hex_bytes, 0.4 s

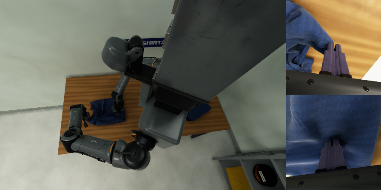R -146 1249 404, -15 98 -14, 95 18 24, 1. L -413 1176 332, -18 98 6, -95 -16 -25, 2. Base. Camera 1271, 7 89 44, 100 -8 0

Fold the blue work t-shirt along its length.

800800800800800800EFA7D37A86458D37FC7E9FCD800800800
